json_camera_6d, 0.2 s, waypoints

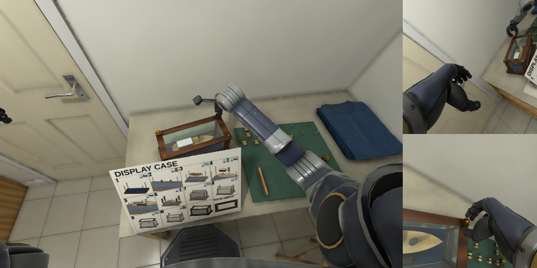R 75 -89 769, 0 55 84, 1 -84 55, 25, tips 15 27 124, 24 67 125, 6 67 125, -10 40 66, -21 39 59. L -458 0 380, 8 38 92, -36 87 -33, 66, tips 15 -6 125, 21 -87 125, 4 -87 125, -12 -88 122, -27 -89 109. Base. Head -9 56. Camera 1577, 0 -55 -83
{"right": {"position": [0.075, -0.089, 0.769], "rotation": [-1.000, -0.011, 0.007, 0.014, -0.836, 0.549], "gripper": 0.025, "thumb": [0.015, 0.027, 0.124], "index": [0.024, 0.067, 0.125], "middle": [0.006, 0.067, 0.125], "ring": [-0.010, 0.040, 0.066], "little": [-0.021, 0.039, 0.059]}, "left": {"position": [-0.458, 0.000, 0.380], "rotation": [0.930, 0.306, -0.203, -0.358, 0.874, -0.327], "gripper": 0.066, "thumb": [0.015, -0.006, 0.125], "index": [0.021, -0.087, 0.125], "middle": [0.004, -0.087, 0.125], "ring": [-0.012, -0.088, 0.122], "little": [-0.027, -0.089, 0.109]}, "base": [0.000, 0.000, 0.000], "head": [-0.149, 0.986]}

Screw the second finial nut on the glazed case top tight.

{"right": {"position": [0.074, -0.090, 0.770], "rotation": [-0.960, 0.234, -0.153, -0.279, -0.802, 0.528], "gripper": 0.025, "thumb": [0.015, 0.027, 0.124], "index": [0.024, 0.066, 0.125], "middle": [0.006, 0.067, 0.125], "ring": [-0.010, 0.040, 0.065], "little": [-0.022, 0.040, 0.059]}, "left": {"position": [-0.458, 0.000, 0.380], "rotation": [0.930, 0.306, -0.203, -0.359, 0.874, -0.328], "gripper": 0.066, "thumb": [0.015, -0.006, 0.125], "index": [0.021, -0.087, 0.125], "middle": [0.004, -0.088, 0.125], "ring": [-0.012, -0.088, 0.122], "little": [-0.027, -0.090, 0.109]}, "base": [0.000, 0.000, 0.000], "head": [-0.148, 0.986]}
